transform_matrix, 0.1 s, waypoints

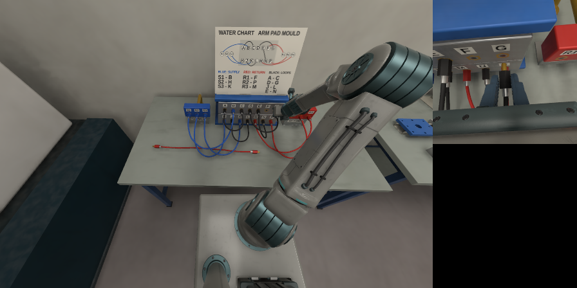R 607 -201 950, 57 -2 -82, -2 -100 0, 19. Base. Head 0 55. Camera -4 150 1535, 57 0 -82, 0 -100 0
matrix: 0.821 -0.023 0.570 0.607 -0.016 -1.000 -0.017 -0.201 0.570 0.004 -0.822 0.950; gripper: 0.019
base: 0.000 0.000 0.000
head: -0.001 0.961

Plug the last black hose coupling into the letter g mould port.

matrix: 0.821 -0.022 0.570 0.617 -0.016 -1.000 -0.016 -0.200 0.570 0.004 -0.822 0.949; gripper: 0.000
head: -0.002 0.947
